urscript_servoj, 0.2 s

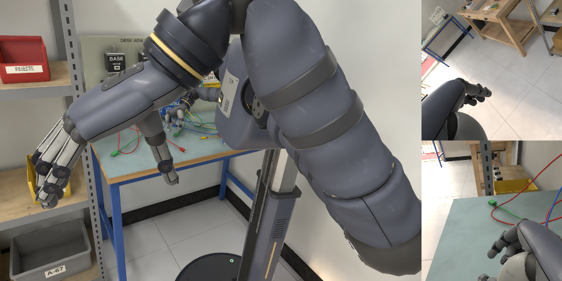R joints -49 29 52 99 106 -73 -32, 213 -466 93, 3 64 -77, 100 -5 0, 13, tips 15 27 124, 15 67 125, 6 44 75, -10 40 67, -22 39 60. L joints 4 82 44 112 88 -102 17, 389 470 482, 0 0 -100, -100 0 0, 96, tips 15 12 123, 21 -106 124, 4 -106 125, -13 -107 122, -28 -104 102. Torso joints 795. Base. Camera 360 731 666, -24 -86 -46, -97 22 9
servoj([-0.8573, 0.5106, 0.9022, 1.7334, 1.8424, -1.2819, -0.5632]) # right
rq_move(219) # right
set_thumb([0.015, 0.027, 0.124]) # right
set_index([0.015, 0.067, 0.125]) # right
set_middle([0.006, 0.044, 0.075]) # right
set_ring([-0.010, 0.040, 0.067]) # right
set_little([-0.022, 0.039, 0.060]) # right
servoj([0.0710, 1.4396, 0.7627, 1.9502, 1.5363, -1.7817, 0.2942]) # left
rq_move(0) # left
set_thumb([0.015, 0.012, 0.123]) # left
set_index([0.021, -0.106, 0.124]) # left
set_middle([0.004, -0.106, 0.125]) # left
set_ring([-0.013, -0.107, 0.122]) # left
set_little([-0.028, -0.104, 0.102]) # left
set_torso([0.795])
set_base([0.000, 0.000, 0.0000])

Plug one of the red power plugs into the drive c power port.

servoj([-0.8399, 0.5629, 0.8585, 1.6666, 1.8702, -1.3862, -0.6814]) # right
set_thumb([0.015, 0.027, 0.125]) # right
set_index([0.015, 0.067, 0.126]) # right
set_ring([-0.010, 0.040, 0.066]) # right
set_little([-0.021, 0.039, 0.060]) # right
set_base([0.000, 0.000, 0.0001])
